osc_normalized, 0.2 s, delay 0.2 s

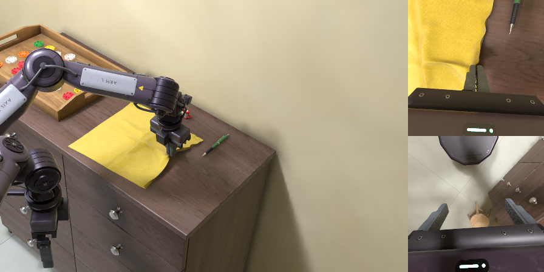R 305 44 156, 0 0 -100, 0 100 0, 110. L 602 434 43, 10 15 -98, 73 -68 -3, 2. Camera 460 -672 1079, 16 74 -65, 99 -13 9

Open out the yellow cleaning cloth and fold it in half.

[0.002, 0.000, -0.001, 0.000, 0.000, 0.000, -1.00, -0.089, 0.052, 0.192, -0.009, -0.009, 0.000, 1.00]
